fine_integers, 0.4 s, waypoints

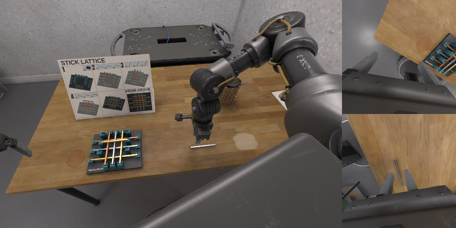R 368 -279 73, 0 1 -100, 95 -32 0, 30. L 520 361 175, 0 0 -100, 0 -100 0, 110. Base. Head -26 52. Camera 118 -33 663, 55 -27 -79, -44 -90 0
36784,-27893,7304,-25548,-18259,-105,2992,52037,36066,17498,31408,2,-11,11000,0,0,0,-4542,9083

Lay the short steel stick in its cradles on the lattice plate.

34799,-31819,3244,-25712,-18089,-76,2992,52026,36062,17441,31416,1,-2,11000,32,-4,-4,-4539,9084
